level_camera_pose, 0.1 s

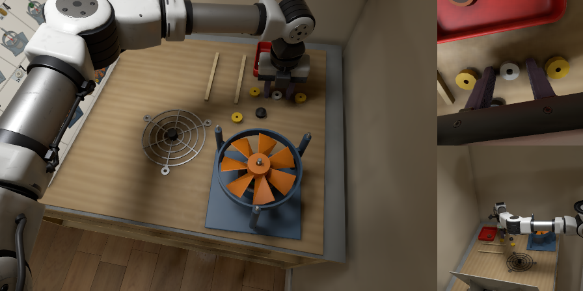R 118 583 436, 0 100 0, 99 0 -13, 44. Base. Camera 605, -6 90 44, 100 6 0
R529646359500600500599500487044 B500500500

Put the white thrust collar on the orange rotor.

R529646359500600500599500487007
